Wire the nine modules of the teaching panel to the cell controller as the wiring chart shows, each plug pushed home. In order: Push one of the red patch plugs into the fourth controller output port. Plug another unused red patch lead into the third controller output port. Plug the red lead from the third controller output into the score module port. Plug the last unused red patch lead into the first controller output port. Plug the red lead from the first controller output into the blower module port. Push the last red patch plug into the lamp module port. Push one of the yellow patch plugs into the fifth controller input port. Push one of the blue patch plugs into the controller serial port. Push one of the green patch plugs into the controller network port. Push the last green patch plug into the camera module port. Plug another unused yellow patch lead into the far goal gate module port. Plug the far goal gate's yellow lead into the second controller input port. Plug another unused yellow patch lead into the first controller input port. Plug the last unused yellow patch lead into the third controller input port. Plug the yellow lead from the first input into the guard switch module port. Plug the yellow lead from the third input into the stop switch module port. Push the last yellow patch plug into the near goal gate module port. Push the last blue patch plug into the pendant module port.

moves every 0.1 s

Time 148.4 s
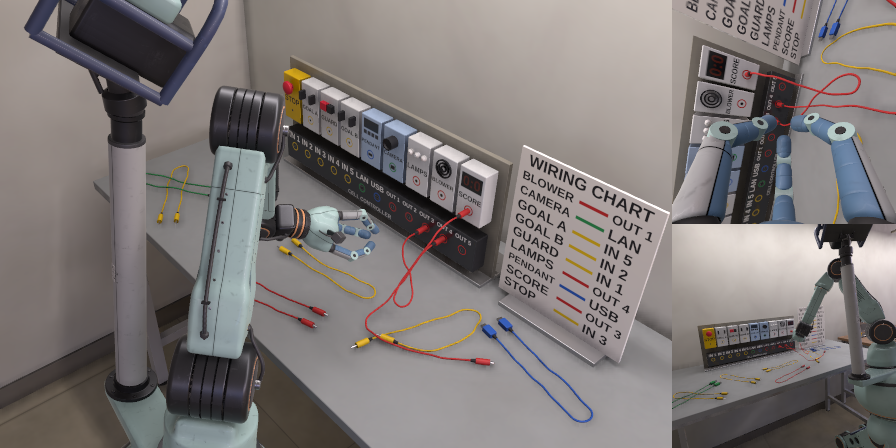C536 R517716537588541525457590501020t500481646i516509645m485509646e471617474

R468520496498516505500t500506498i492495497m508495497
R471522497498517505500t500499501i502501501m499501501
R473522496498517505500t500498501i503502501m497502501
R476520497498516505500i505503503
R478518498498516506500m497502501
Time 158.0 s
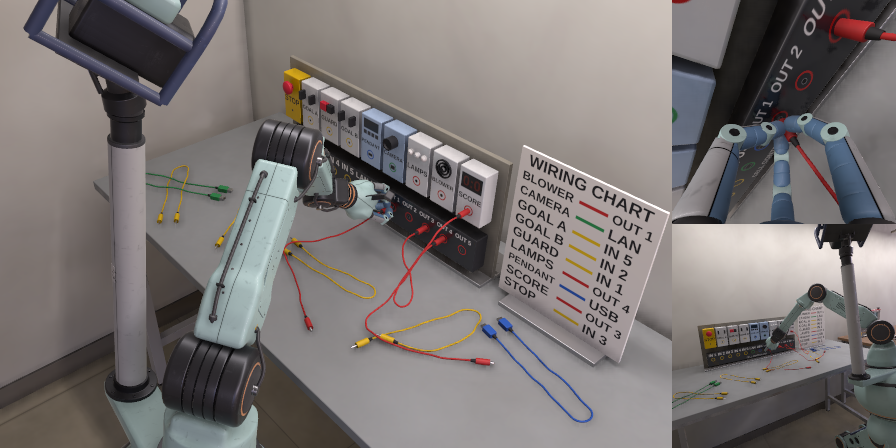C536 R531738597561558554456582463003t500493642i511502644m489502644e483644499

R504501503t500501499i487497494m513497494
Ri488497494m512497494
R504500503t500499500i489498495m511498495
R504500503
Rt500501500i488497494m513497494
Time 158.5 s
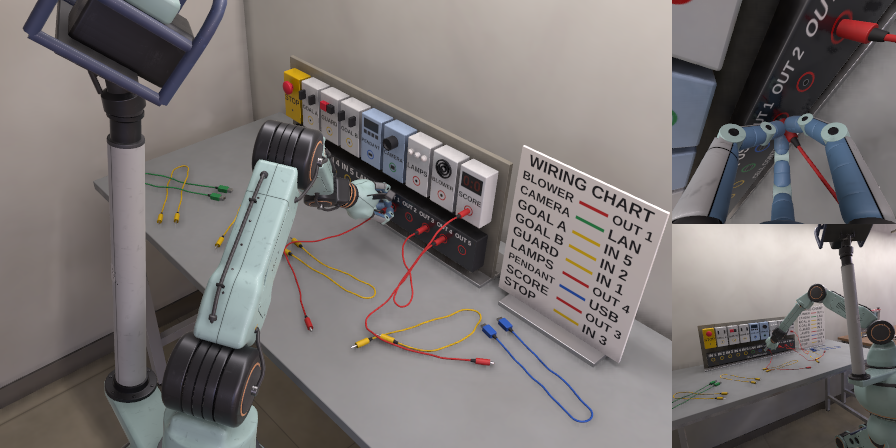C536 R532738597561558554456582462004t500493642i511503644m489503644e483644499

Rt500503498i487496493m513496493
Rt500504498m514495492
Rt500503499m513496493
R502500502m514496493
R501500501t500502499i489496495m511497495
Rt500500499i496499498m504499498
Rt500499500i501501500m499500500
Rt500497500i503502500m497502500
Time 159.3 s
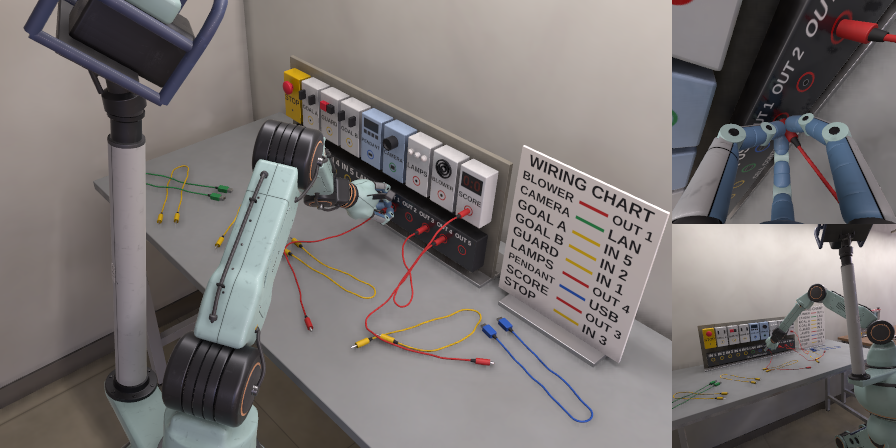C536 R532738597561558554456582463005t500493642i512504644m488503644e483644499

Rt500495500i504502500m496502500
Rt500487502i509507501m491508501
Rt500487504i508507502m491508502
Rt500488504i506506502m494507502
hold
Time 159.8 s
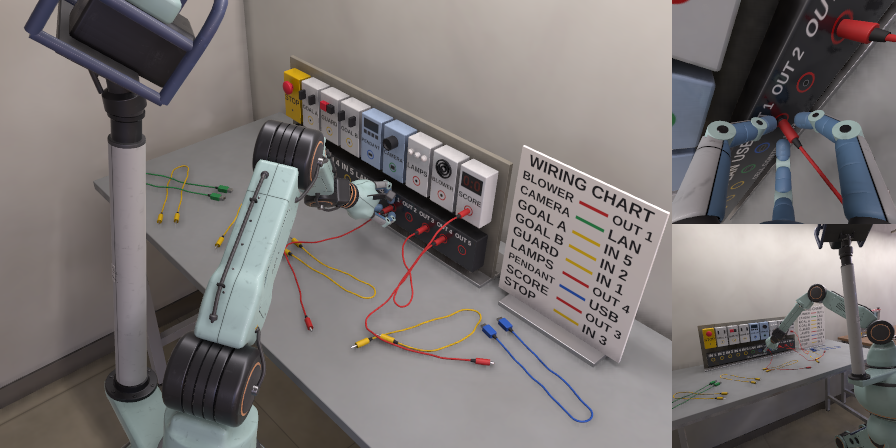C536 R532738597561558554456582463028t500482644i521511646m479511646e483644499

Rt500492503i501502501
R501500500500500499500t500491503
R500501500503501496500t500490503
R499503500507501492500t500489503
R499504499508500490500t500489503
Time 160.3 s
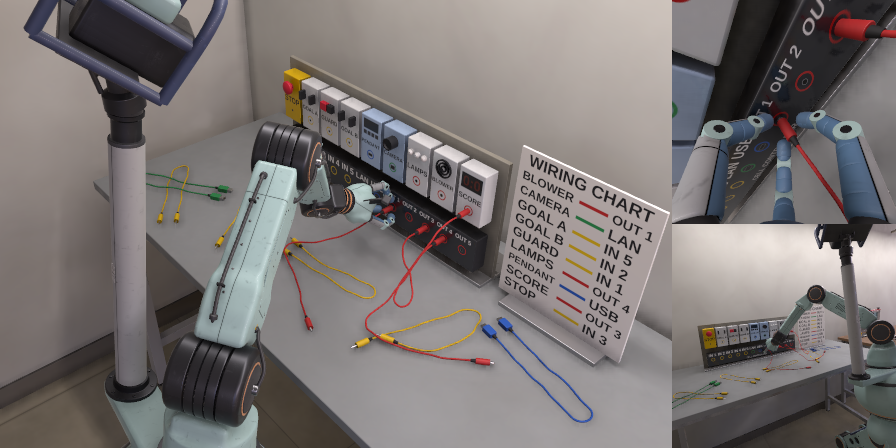C536 R531739597566549557462587468032t500477645i521512647m479512646e482645500

R500504499508500490500t500490503
R500504500509501490500
R499504500509501490500
R499504499509500489500t500495502
R499504499508500490500
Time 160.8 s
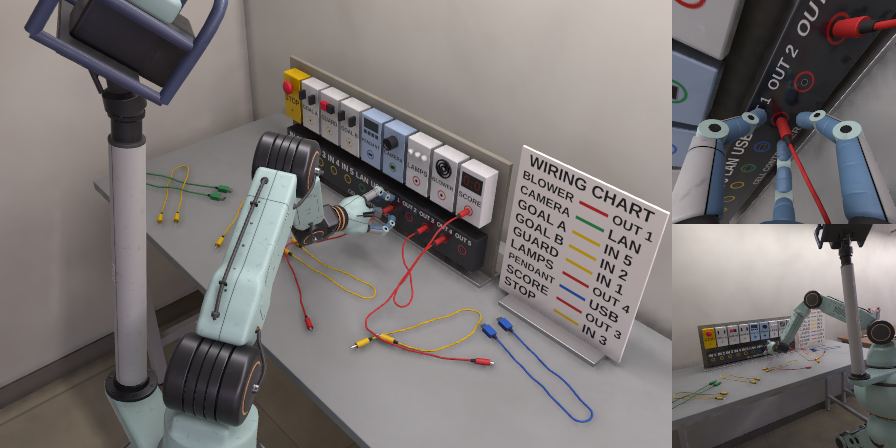C536 R531740596573527562480596483038t500468648i521512647m479512646e481652505

R499503500505500494500t500504499
Rt500506498
Rt500506498
hold
Rt500506500i496497500m504498500
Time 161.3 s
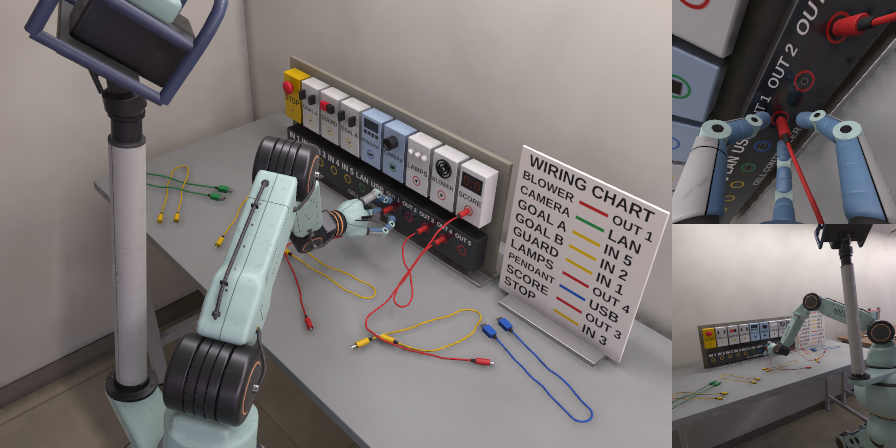C536 R531740597574522563483597486034t500474647i521512647m479512646e481655507

R499500500
R499499501t500505500i496497500
Rt500505500i495498500m504498500
Rt500505500i495498500m504498500
Rt500505500i495498500m504498500
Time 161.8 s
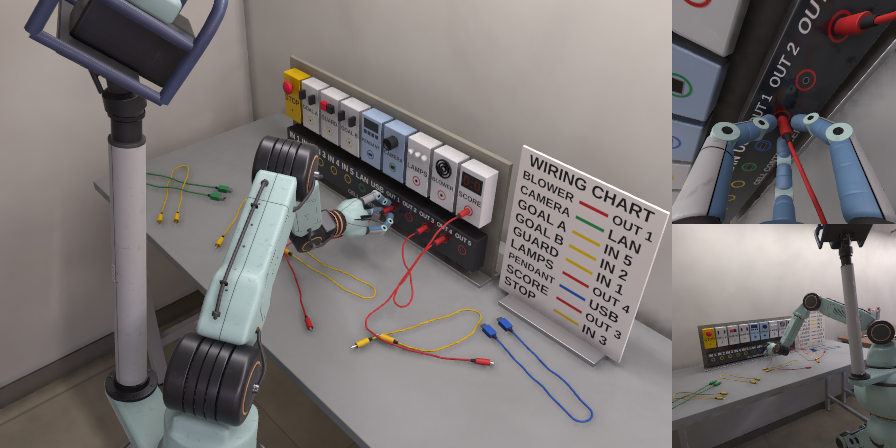C536 R530740597574522563483597485019t500483647i515509647m484509646e481655507

Rt500505500i495497500m504498500
Rt500505500i495497500m504498500
Rt500505500i499499500m504497500
Rt500500499m504497500
Rt500500499m504497500
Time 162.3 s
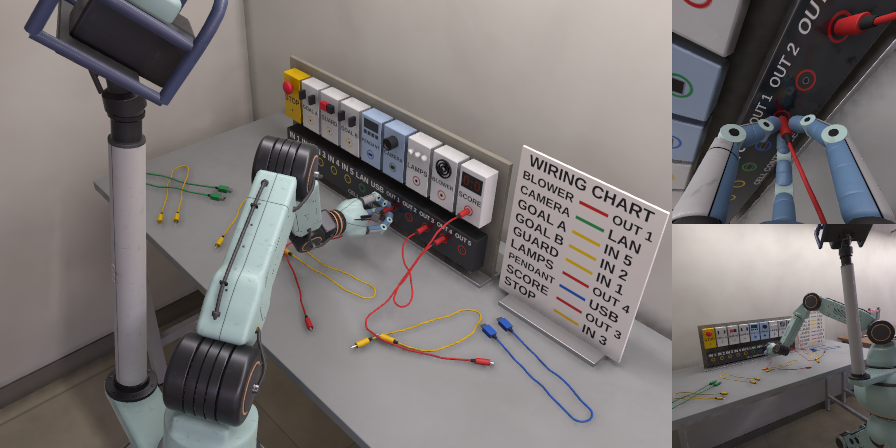C536 R530740597574522563483597485011t500486647i513508647m489506647e481655507

R502501501t500506497i493495496m505497497
R503501502t500516493i482489489m515491490
R504500503t500521489i476486483m521488484
R504500504t500521488i474484481m523487482
R505501504t500522487i472482478m525485480
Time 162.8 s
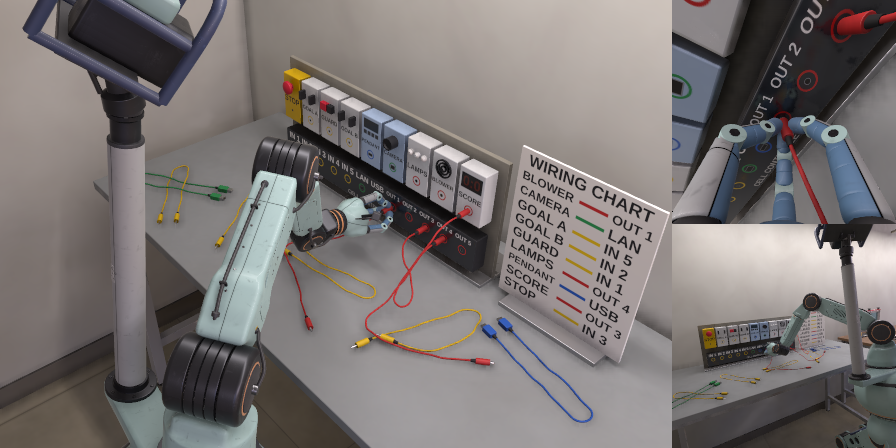C536 R531740597574522563483597486007t500490646i511508646m491506645e481656507

R506501504t500523485i470480475m527483477
R506501504t500523486
R506501504m527484478
hold
hold
R505501503
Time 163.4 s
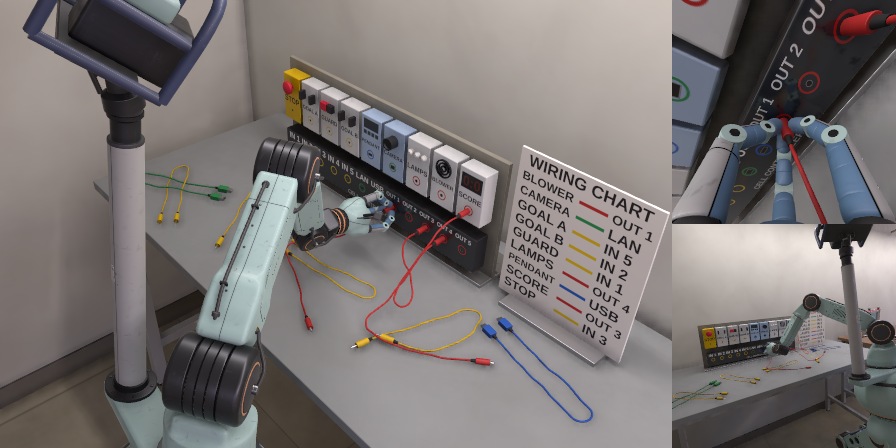C536 R532740598574522563483597486006t500490645i511508646m491505645e481656507

R506501504
R506501504
R507501505
hold
hold
R507501505
hold
R508501506
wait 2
R504501502
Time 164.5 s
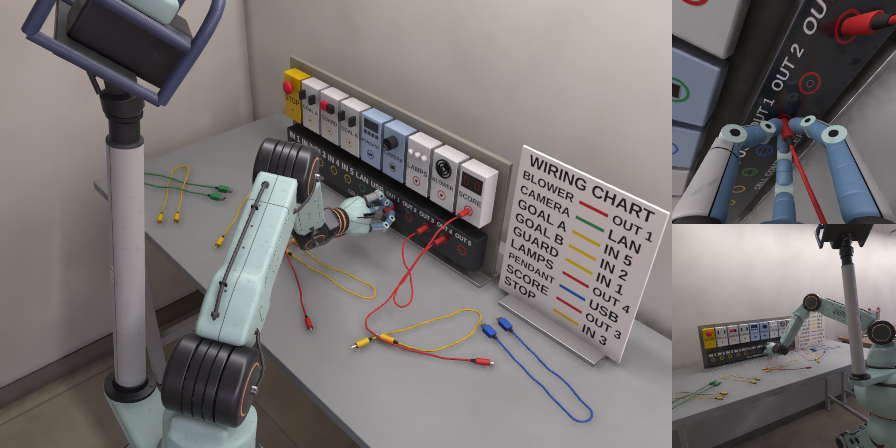C536 R532740598574523563483597485006t500490645i510508646m492506645e482656507

R500501498
R500501498
hold
R501501499t500524485i470481476m528485477
hold
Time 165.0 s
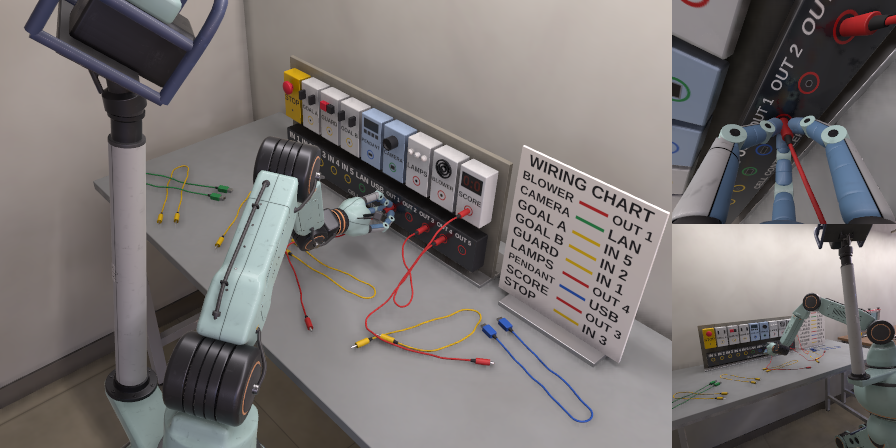C536 R532740598574522563483598486007t500490646i510508646m491505645e481656507

Rt500518489i477485483m522488484
Rt500506497i491494496m508495496
Rt500499500i501500500m499500500
Rt500497500i503502500m497501500
Rt500496499i504503499m496502499
Rt500487500i511506500m489507500
Rt500486500i509504500m488508500
Rt500491501i507502500m492505501
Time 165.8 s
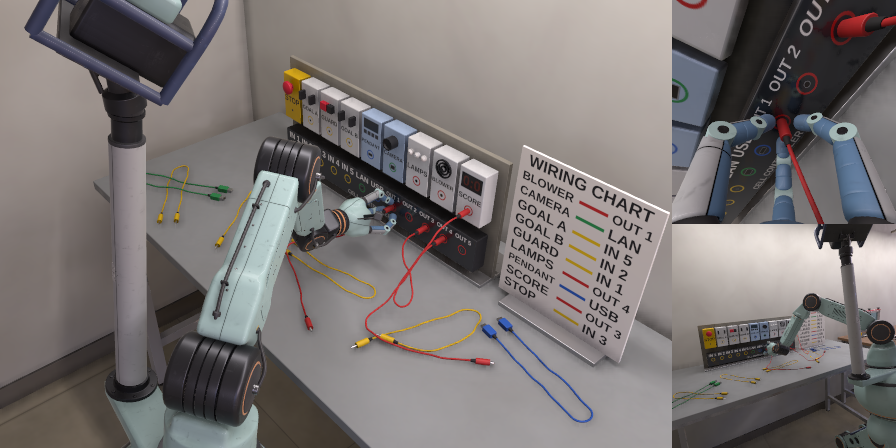C536 R532740598574522563483597485028t500477646i519513647m481510646e481656507

hold
hold
hold
hold
R498493499
R496485496500501500500t500500501i499500500m501500500
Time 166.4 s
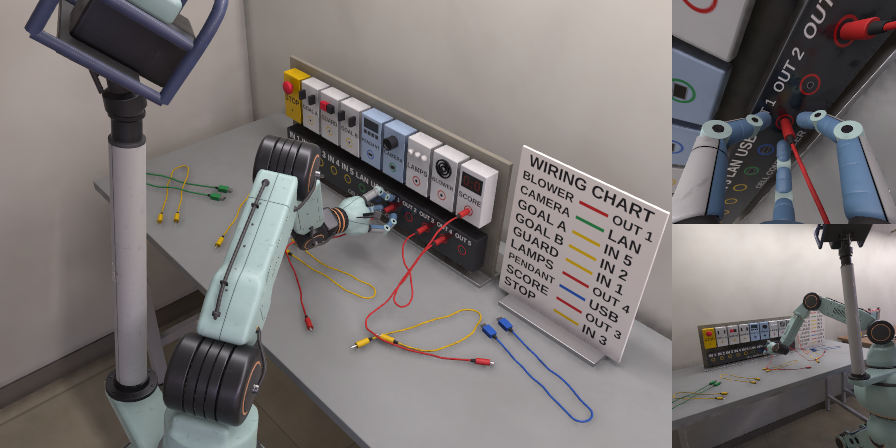C536 R531738597574522563483597486035t500475647i522513646m478512646e481655506

R492478490501503501500t500504498i495497498m505497498
R488475484501505503500t500508497i491495496m509495496
R485479475502509505500t500503499i498499499m502499499
R483485467503513507500t500504499i496498499m504498499
R482487464503515507500t500498501i502501502m498501502
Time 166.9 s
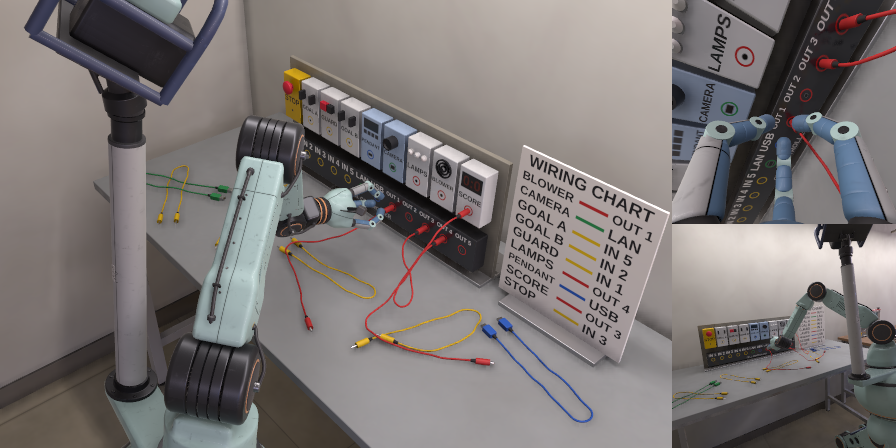C536 R524727584581527552473596493022t500480645i516510644m484509644e475642500

R481488463503516507500t500503499i496497499m504497499
R481489464503516507500t500499501i501500501m499500501
R481490465503517507500t500504499i495497498m505497498
R481492465503517507500t500499501i501500501m500501501
R479496465502517506500t500503499i495497498m505498498
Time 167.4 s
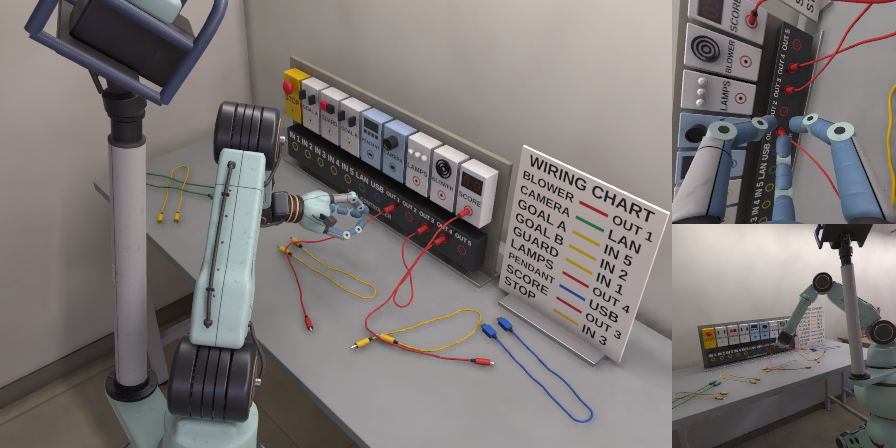C536 R514722564589535529461592509018t500482645i514508644m486508644e468632494

R477501466501517506500t500499501i501501501m499501501
R475505468500517507500t500504499i496498499m504497499
R474507468499517506500t500499501i502501502m498501502
R473509468499518506500t500504499i495497499m505497499
R475508470499518506500t500499501i501501501m499501501
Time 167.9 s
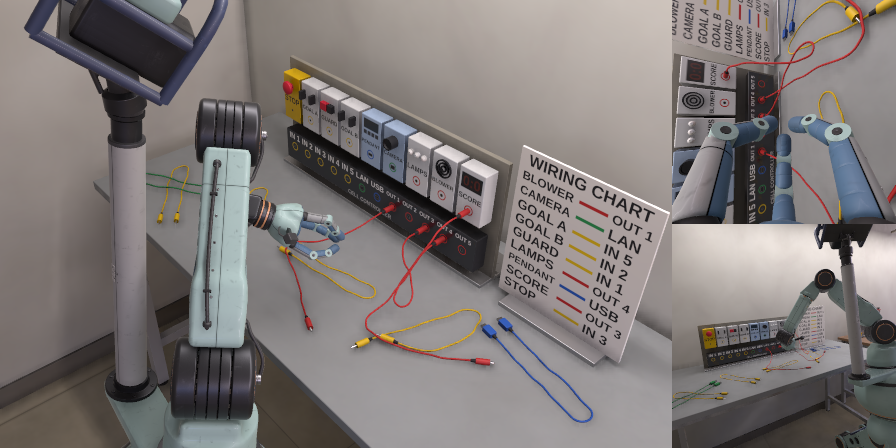C536 R500725545589545501456587522012t500484645i512507644m488507645e460630492

R476507472498517505500t500504499i495497498m505497498
R479508475498517505500t500498502i504503502m496503502
R483509479498518505500
R487509486499518505500
R491509490500518504500i503501501m497501501
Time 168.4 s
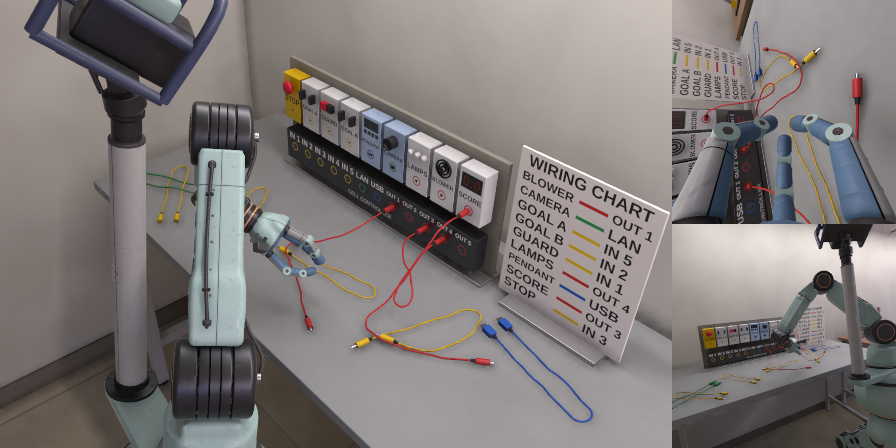C536 R490730533581552473457584534018t500483647i514509646m486509646e457632494

R495508493500517504500
R496508494500517504500
R497508495500517504500
R496508495500517505500
R497508494500516505500
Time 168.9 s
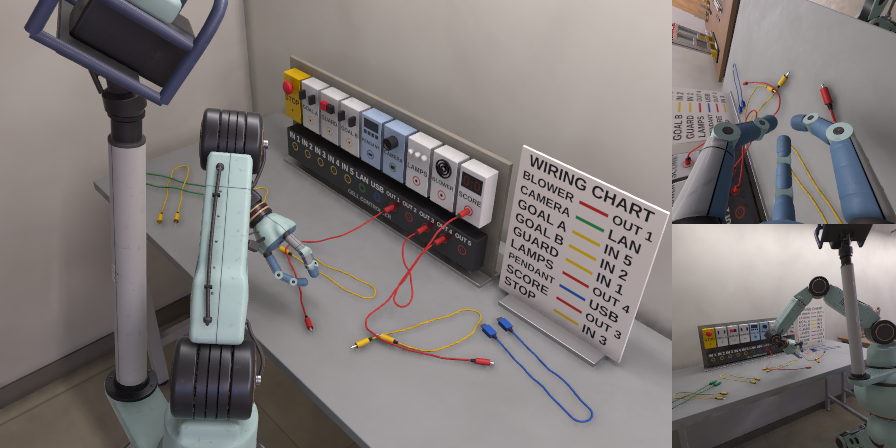C536 R487734529564558450464580547019t500483647i515509646m485509646e460637499

R498508494499516504500
R498508495499516504500
R497509495499517505500
R497510494498517505500
R497511494498516505500
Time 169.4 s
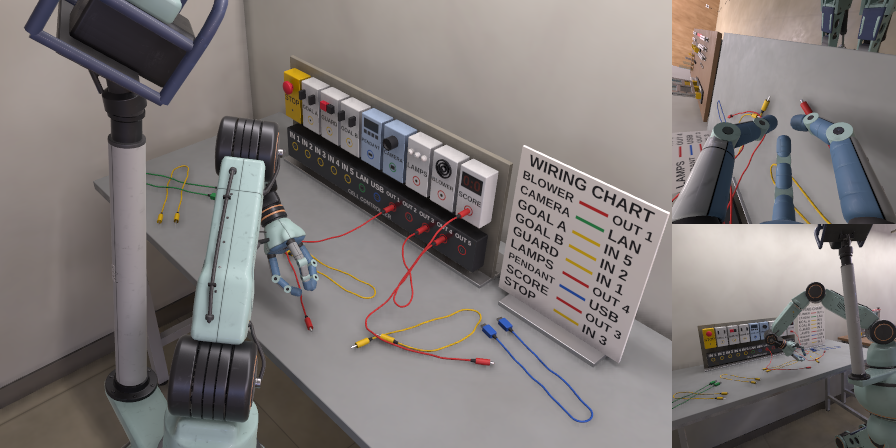C536 R485739525540561432473579555019t500483647i515509646m485509646e466643503

R498517495499512504500
R499522496499508503500
R499521498499505502500
R500516500
R500509500
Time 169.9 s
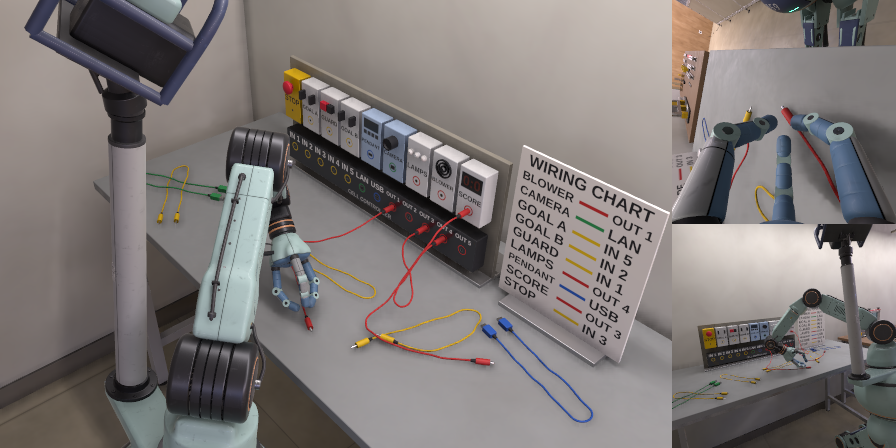C536 R484749524530561427477579557019t500483647i515509646m485509646e469651507

hold
hold
hold
R503502493500501501500
R507505486499501502500
R506507487
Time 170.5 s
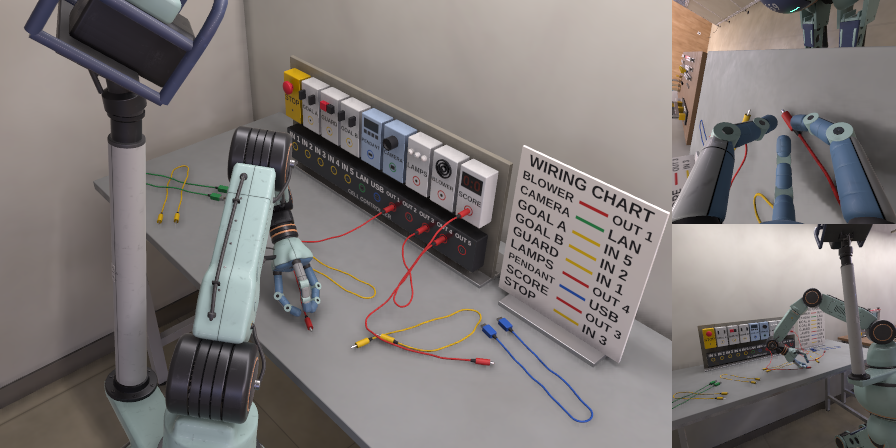C536 R485750521528561426476579557019t500483647i515509646m485509646e471650506

R503508492
R501508497
R500509500
R500508500
R500507500
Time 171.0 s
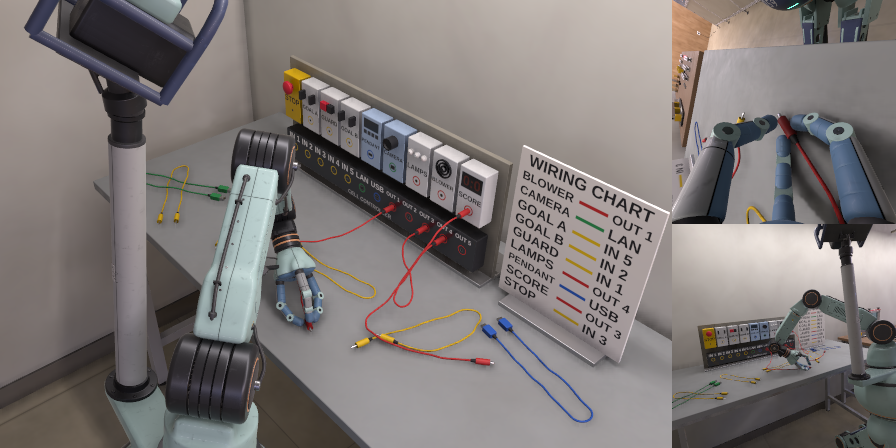C536 R486755519528561426476579556018t500483647i515508646m485507646e471652507

hold
R500503499i500503501m499504502
Ri500505502m499506502
hold
Rt500503500i497503502m503504502
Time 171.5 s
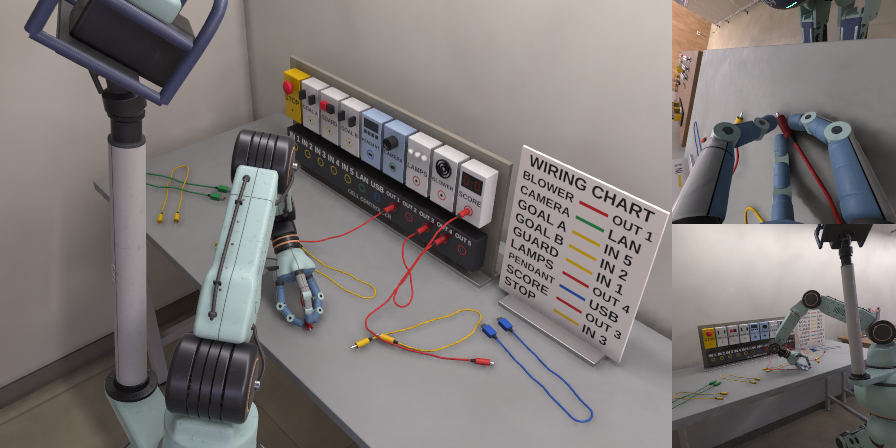C536 R486755519528561426476579556017t500483647i515505646m485505645e471652507

Rt500504498i496501499m504502499
Rt500510496i490497495m511498496
Rt500514493i484494490m516494491
Ri484494491m516494491
hold
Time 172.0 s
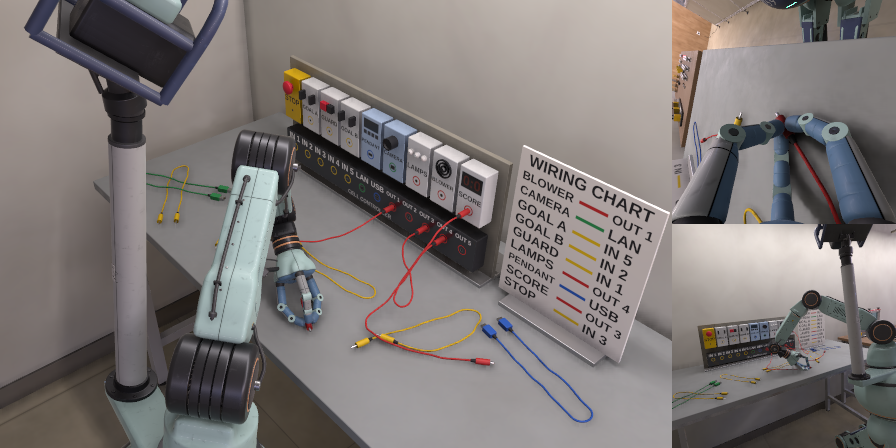C536 R486756519528561426476579556005t500492643i512503644m489502644e471652507

Ri484495492
Rt500506497i485495492m515496492
hold
R500499500i486496493m514497493
R500493500t500505497
R500485500t500504498i486497493m513497494
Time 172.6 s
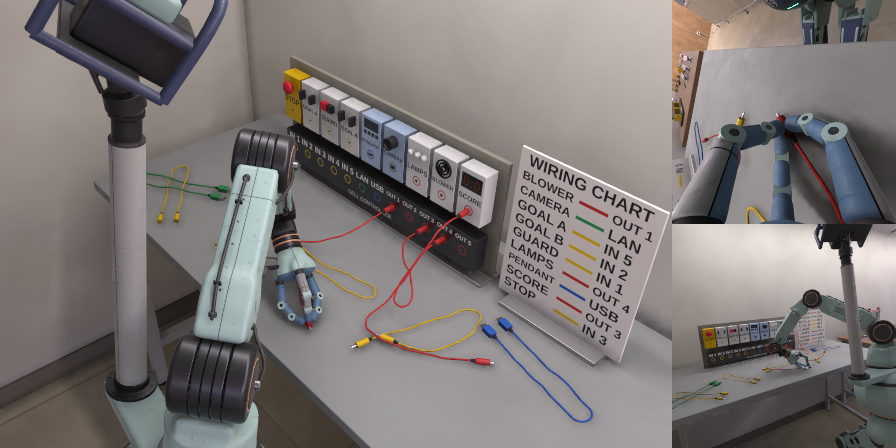C536 R486753519528561426476579556005t500493643i512503645m489503644e471651507

R502476501501497500500i487497493
R504471502503494500500t500502499m512497494
R505474503505490500500i488497494m512498494
R507479504506486500500i488498495m511498495
R508483505506484499500t500501500i489498495
